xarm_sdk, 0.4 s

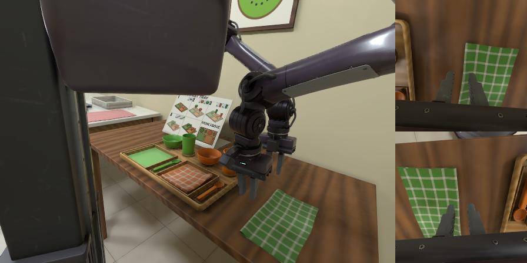R 316 31 102, 19 2 -98, -50 86 -8, 20. L 483 122 102, 4 -8 -100, 49 -87 9, 24. Base. Camera 16 -333 415, 34 89 -31, 94 -34 7
right.set_servo_cartesian([316.0, 31.0, 102.0, -175.2, 9.9, -149.2])
right.set_gripper_position(155)
left.set_servo_cartesian([482.9, 121.5, 102.0, 174.7, 0.4, 29.6])
left.set_gripper_position(183)
base.move(0.0, 0.0, 0.0)

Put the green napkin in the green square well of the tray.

right.set_servo_cartesian([337.4, 4.5, 100.1, -177.2, 10.6, -135.5])
right.set_gripper_position(298)
left.set_servo_cartesian([474.5, 122.0, 103.4, 175.6, 3.6, 44.2])
left.set_gripper_position(294)
base.move(-0.1, 0.1, 0.0)
